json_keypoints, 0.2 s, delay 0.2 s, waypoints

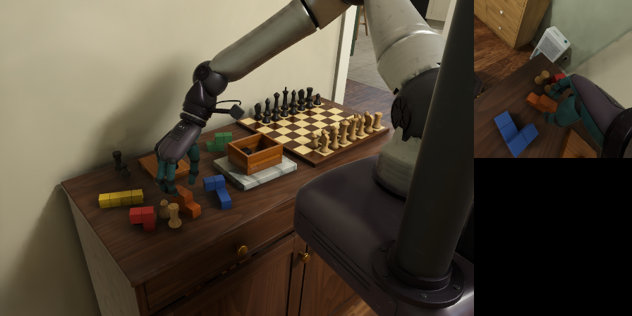R 461 238 62, 0 0 -100, -35 94 0, 38, tips 15 21 124, 24 74 125, 6 74 125, -10 40 66, -21 39 59. Base. Camera -211 449 537, 77 -39 -51, -46 -89 -1
{"arm": {"points": [460.9, 238.5, 181.7, 471.1, 211.2, 61.7, 450.7, 265.7, 61.7], "thumb": [15.2, 20.9, 124.4], "index": [23.7, 74.1, 125.4], "middle": [6.4, 74.0, 125.3], "ring": [-9.8, 40.0, 65.7], "little": [-21.0, 39.1, 59.1]}, "base": [0.0, 0.0, 0.000]}

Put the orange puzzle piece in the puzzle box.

{"arm": {"points": [455.9, 241.0, 171.5, 466.0, 214.7, 51.6, 446.0, 267.3, 51.5], "thumb": [14.7, 20.7, 124.4], "index": [23.7, 73.4, 125.4], "middle": [6.1, 73.2, 125.3], "ring": [-9.9, 40.0, 65.4], "little": [-21.3, 38.6, 60.1]}, "base": [-0.6, -0.3, 0.000]}
